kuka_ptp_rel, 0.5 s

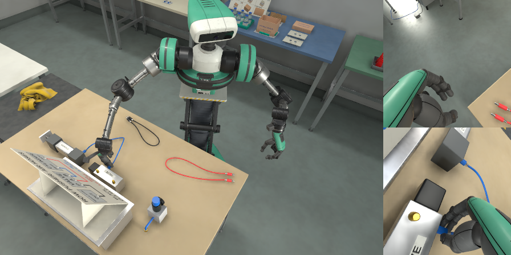R joints 48 50 -46 63 54 -99 130, 484 -463 49, 14 32 -94, -60 -73 -33, 7, tips 12 37 124, 24 59 126, 6 60 125, -10 43 56, -22 41 51. L joints 10 50 5 122 46 -102 75, 427 332 207, -2 -43 -90, -63 -70 34, 24, tips 15 -27 125, 24 -66 125, 6 -67 125, -10 -40 66, -21 -39 60. Torso joints 324. Base. Camera 1181 -15 1184, -67 -2 -74, -9 100 4

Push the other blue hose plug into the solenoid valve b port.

R: PTP_REL {A1 1.58, A2 -1.83, A3 -0.44, A4 -3.11, A5 -0.98, A6 0.29, A7 -1.12}
R: GRIP(0.0)
R: SET_thumb({thumb_x 0.7, thumb_y 1.2, thumb_z -1.0})
R: SET_index({index_x -0.3, index_y -1.0, index_z 0.1})
L: PTP_REL {A1 0.12, A2 -0.01, A3 -0.12, A4 -0.12, A5 -0.02, A6 0.02, A7 -0.02}
